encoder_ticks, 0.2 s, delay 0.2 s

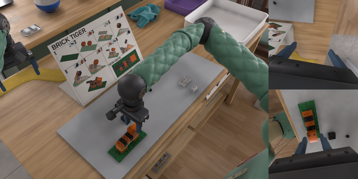R joints 94 17 -82 122 -83 96 7, 512 124 92, 0 0 -100, 99 15 0, 44. L joints 97 49 -70 89 94 -115 41, 820 368 265, 0 0 -100, 0 100 0, 110. Torso joints 457. Camera 126 427 829, 52 -42 -74, -64 -76 -2
3115,2243,1121,3434,1108,3145,2124,44,3155,2610,1248,3055,3119,739,2512,110,457

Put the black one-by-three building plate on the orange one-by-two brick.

3107,2314,1135,3414,1108,3165,1935,41,3155,2610,1248,3055,3119,739,2512,110,457
